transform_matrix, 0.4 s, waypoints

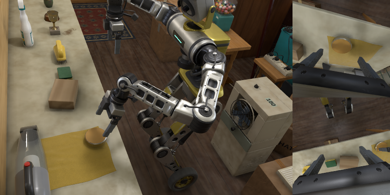R 411 -36 261, 0 0 -100, 0 100 0, 110. L 528 262 93, 42 0 -91, 0 100 0, 110. Camera 703 980 883, -33 -68 -65, -93 34 12
right matrix: -1.000 0.000 0.003 0.411 0.000 1.000 0.002 -0.036 -0.003 0.002 -1.000 0.261; gripper: 0.110
left matrix: -0.908 0.002 0.420 0.528 0.000 1.000 -0.004 0.262 -0.420 -0.003 -0.908 0.093; gripper: 0.110

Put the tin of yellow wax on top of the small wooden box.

right matrix: -1.000 0.001 0.000 0.383 0.001 1.000 0.000 -0.081 0.000 0.000 -1.000 0.260
left matrix: -0.906 0.002 0.423 0.553 0.001 1.000 -0.003 0.261 -0.423 -0.003 -0.906 0.018
